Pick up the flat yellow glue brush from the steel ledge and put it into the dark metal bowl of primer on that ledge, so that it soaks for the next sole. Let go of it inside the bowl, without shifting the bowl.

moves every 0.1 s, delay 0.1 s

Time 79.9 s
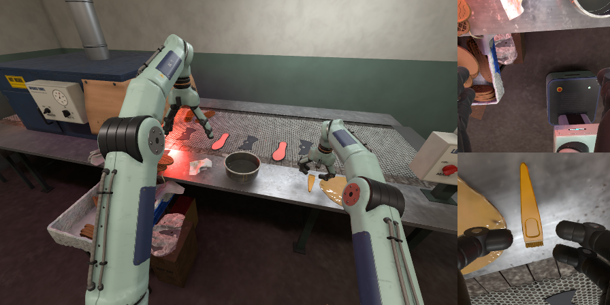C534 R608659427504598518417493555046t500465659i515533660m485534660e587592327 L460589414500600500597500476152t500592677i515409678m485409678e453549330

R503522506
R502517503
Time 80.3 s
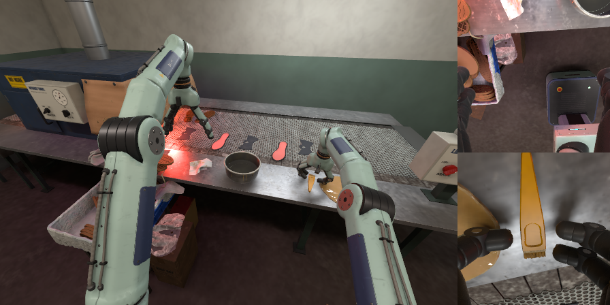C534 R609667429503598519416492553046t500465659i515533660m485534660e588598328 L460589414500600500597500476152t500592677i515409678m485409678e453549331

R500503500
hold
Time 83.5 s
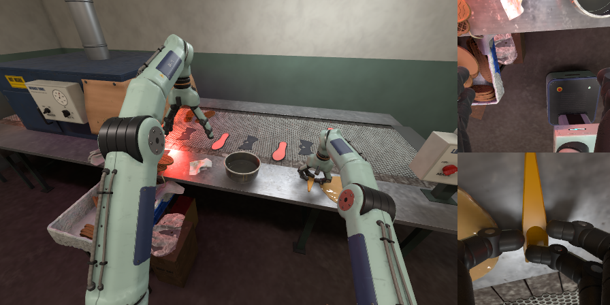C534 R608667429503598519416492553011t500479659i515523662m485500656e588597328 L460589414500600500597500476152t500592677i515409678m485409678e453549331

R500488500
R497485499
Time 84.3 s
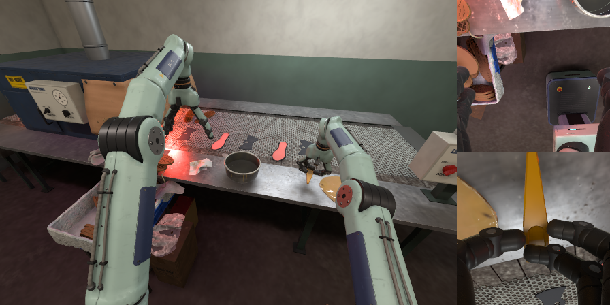C534 R604652428503598520416492553009t500479659i515523662m485499656e584592328 L460589414500600500597500476152t500592677i515409678m485409678e453549331

R499499499
hold
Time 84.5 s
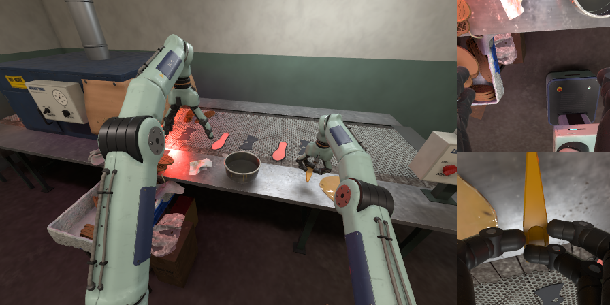C534 R603651428503598519416492553009t500479659i515523662m485499656e584592328 L460589414500600500597500476152t500592677i515409678m485409678e453549331

hold
R489496502501499500500
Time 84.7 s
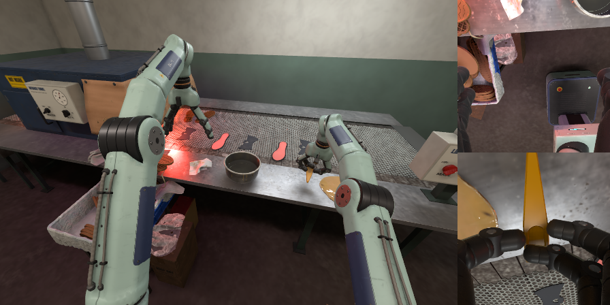C534 R603651428503598519416492553009t500479659i515523662m485499656e584592328 L460589414500600500597500476152t500592677i515409678m485409678e453549331

R478492505503498500500
R465486507504497500500
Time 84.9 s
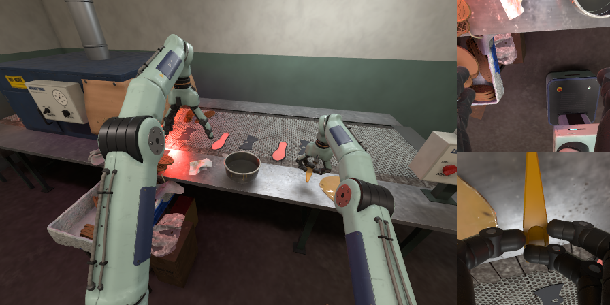C534 R600650429503598520415491552009t500479659i515523662m485499656e583588327 L460589414500600500597500476152t500592677i515409678m485409678e453549331

R458484508505497501500
R453483510506497501500
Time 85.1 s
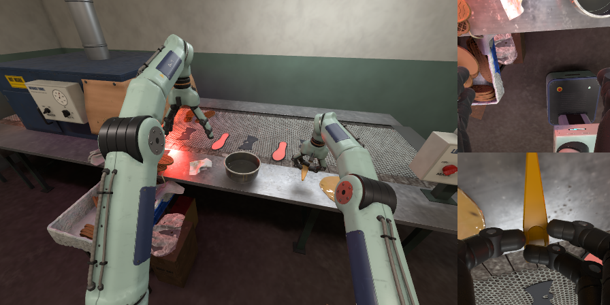C534 R592647430502597524414490550009t500479659i515523662m485499656e580584325 L460589414500600500597500476152t500592677i515409678m485409678e453549331

R449484510506496501500
R446485511506495501500
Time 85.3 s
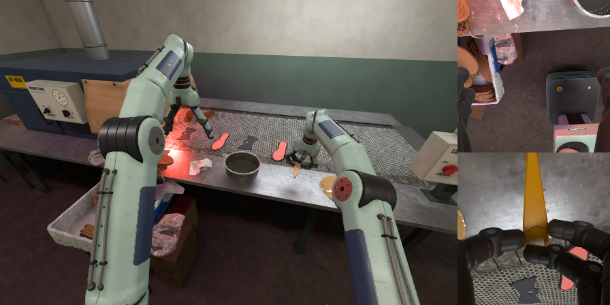C534 R582644433501596528413487548009t500479659i515523662m485499656e576580324 L460589414500600500597500476152t500592677i515409678m485409678e453549331

R446487512506496501500
R448488513507496501500
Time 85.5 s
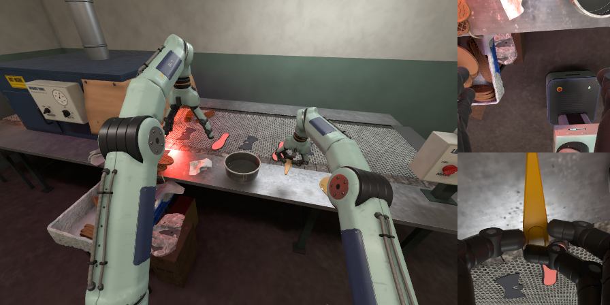C534 R571641435499595532412485544009t500479659i515523662m485499656e571578324 L460589414500600500597500476152t500592677i515409678m485409678e453549331

R449490513507496501500
R448491512506495501500
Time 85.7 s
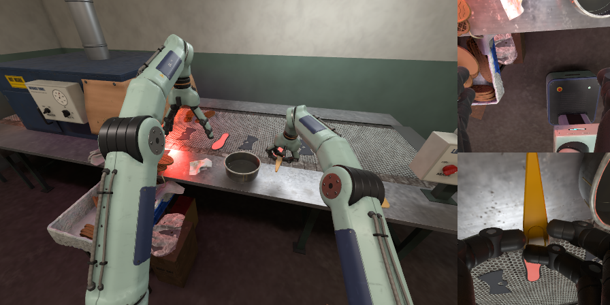C534 R560638438498593536410482541009t500479659i515523662m485499656e566577324 L460589414500600500597500476152t500592677i515409678m485409678e453549331

R446492511506495501500
R446492510507496501500
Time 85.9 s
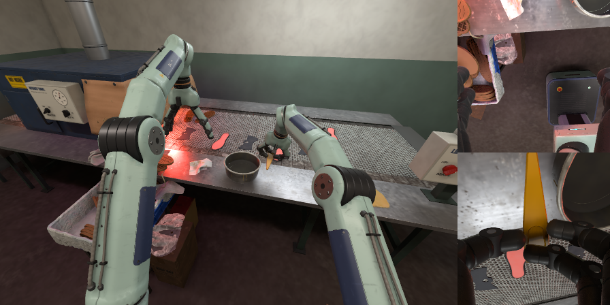C534 R548636440496592540409480537009t500479659i515523662m485499656e560578325 L460589414500600500597500476152t500592677i515409678m485409678e453549331

R448494509507496501500
R452497510506496501500
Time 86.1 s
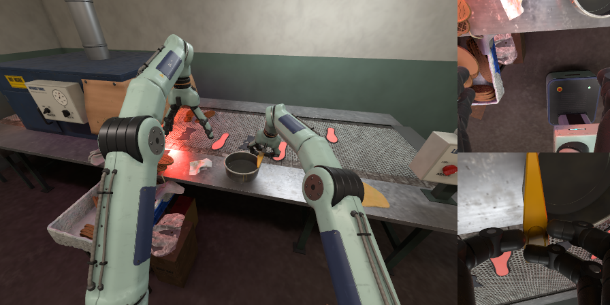C534 R537635443494590544408478533009t500479659i515523662m485499656e555578325 L460589414500600500597500476152t500592677i515409678m485409678e453549331

R457499511506496501500
R465499509505497501500
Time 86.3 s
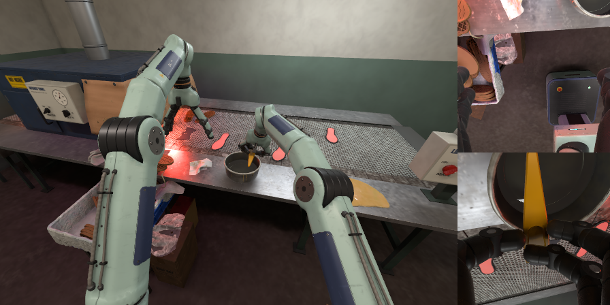C534 R527634445493588547408476530009t500479659i515523662m485499656e550581325 L460589414500600500597500476152t500592677i515409678m485409678e453549331

R475499506503498501500
R487499504502499500500
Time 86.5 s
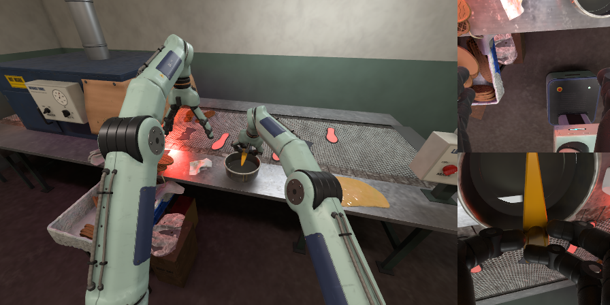C534 R520634447491586550407475527009t500479659i515523662m485499656e547583326 L460589414500600500597500476152t500592677i515409678m485409678e453549331

R496500502
hold
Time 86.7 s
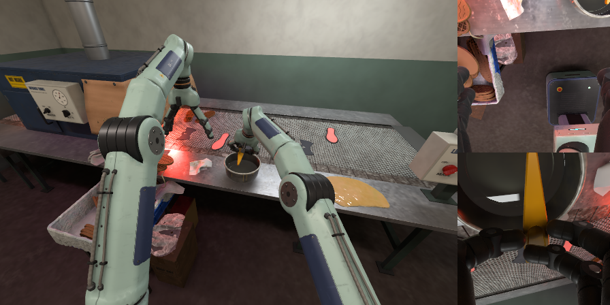C534 R518634447491586551407475526009t500479659i515523662m485499656e546584326 L460589414500600500597500476152t500592677i515409678m485409678e453549330

hold
hold
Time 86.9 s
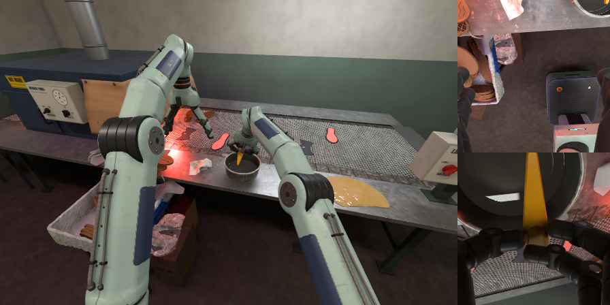C534 R518634447491586551407475526009t500479659i515523662m485499656e546584326 L460589414500600500597500476152t500592677i515409678m485409678e453549331

R499511502500500501500t500508496i500483491
R498522505499500501500
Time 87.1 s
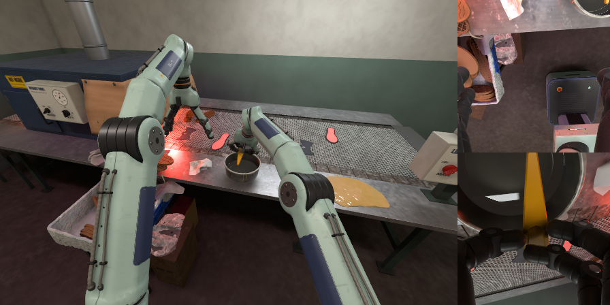C534 R518634447491586551407474526009t500479659i515523662m485499656e546584326 L460589414500600500597500476152t500592677i515409678m485409678e453549331

R497533506498500501500
R497536506498500501500
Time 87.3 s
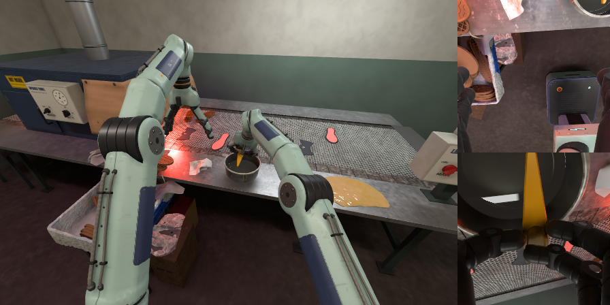C534 R517640449490586550407474527010t500479660i515523662m485499656e545589328 L460589414500600500597500476152t500592677i515409678m485409678e453549331

R498533504499500501500
R499526503499500501500
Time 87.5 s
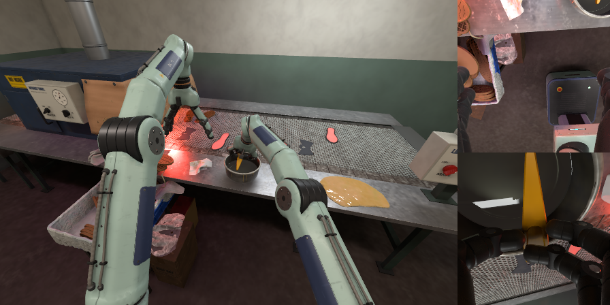C534 R517648450490587549407474527010t500479660i515522662m485499656e545593330 L460589414500600500597500476152t500592677i515409678m485409678e453549331

R500518501
R500512501
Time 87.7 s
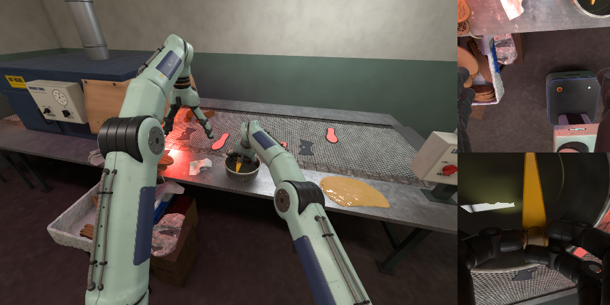C534 R516653450489587548408473527010t500479660i515522662m485499656e545595330 L460589414500600500597500476152t500592677i515409678m485409678e453549331

R500506500
hold
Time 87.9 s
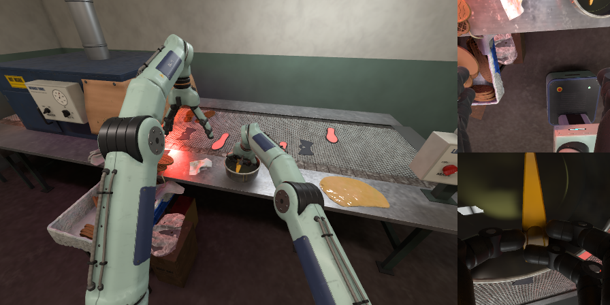C534 R516655450489587548408473527010t500479660i515522662m485499656e545596331 L460589414500600500597500476152t500592677i515409678m485409678e453549331

hold
Rt500507496i500488494
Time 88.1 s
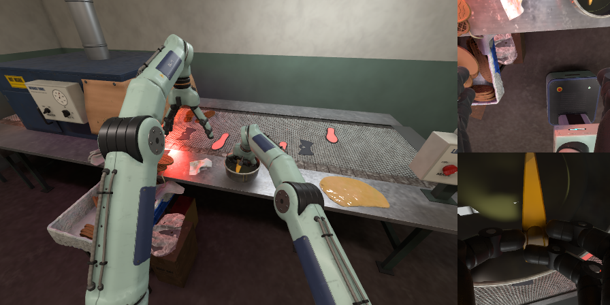C534 R516656450489587548408473527010t500479660i515522662m485499656e546595330 L460589414500600500597500476152t500592677i515409678m485409678e453549331

R500499500t500502499i500496498
R500498500t500499500i500501500
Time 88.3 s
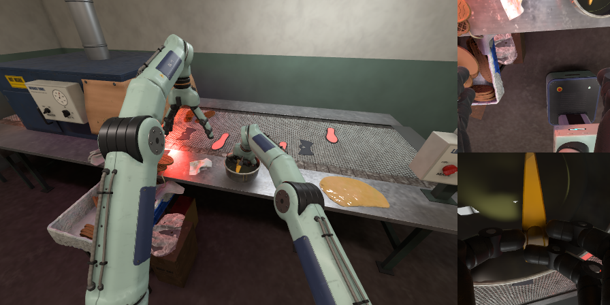C534 R516656450489587548408473527010t500479660i515522662m485499656e546595330 L460589414500600500597500476152t500592677i515409678m485409678e453549331

R500496500m500501500
R500494500t500499500i500502500m500502500
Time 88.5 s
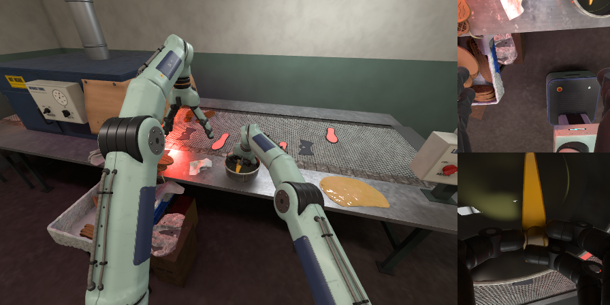C534 R516655450489587548408473527010t500478660i515523662m485499656e545595330 L460589414500600500597500476152t500592677i515409678m485409678e453549331

R500490499t500498500i500502500m500506501
R500484498t500496499i500505499m500514503
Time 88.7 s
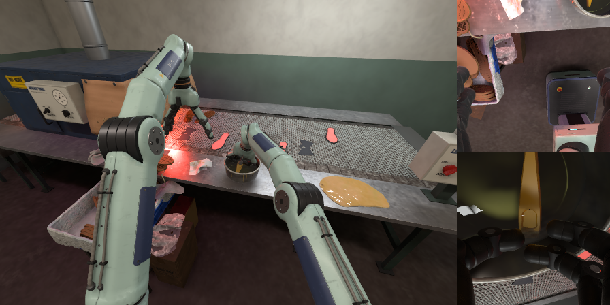C534 R516654450489587548408473527012t500478660i515524662m485500656e545595330 L460589414500600500597500476152t500592677i515409678m485409678e453549331

R501478496t500494499i500507499m500520503
R502472492499500500500t500492500i500509499m500520502
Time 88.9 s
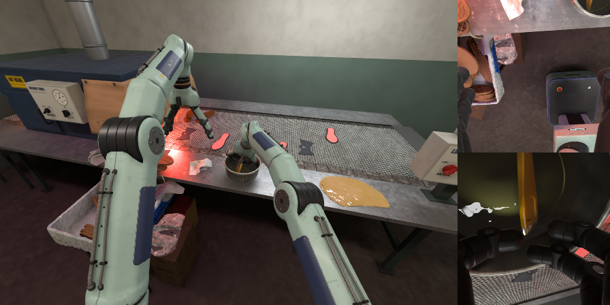C534 R516650450489587548408473527020t500475660i515526661m485508658e545593330 L460589414500600500597500476152t500592677i515409678m485409678e453549331

R503466488t500491500i500510504m500519502
R503466482t500490502i500511509m500516501e515460486
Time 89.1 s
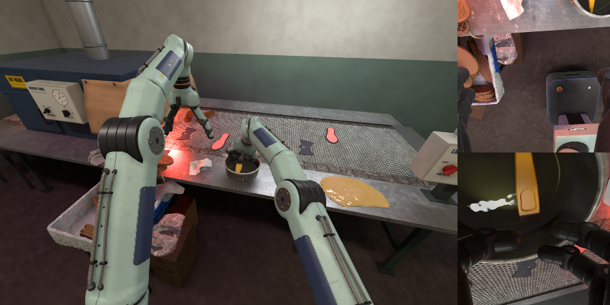C534 R517644448489587548408473527034t500470660i515532661m485521659e546588328 L460589414500600500597500476152t500592677i515409678m485409678e453549331

R503469478t500490507i500510512m500514506e518455482
R504470474t500489512i500506511m500508508e517455478
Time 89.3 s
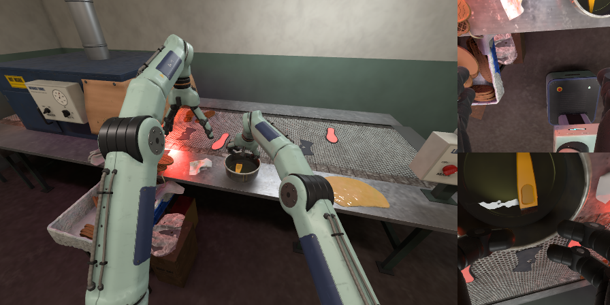C534 R518637444489587548408473527049t500464661i515540667m485531660e550578324 L460590414500600500597500476152t500592677i515409678m485409678e453549330

R505470471t500491514i500506507m500510514e515457475
R505471473t500491510i500511505m500511513
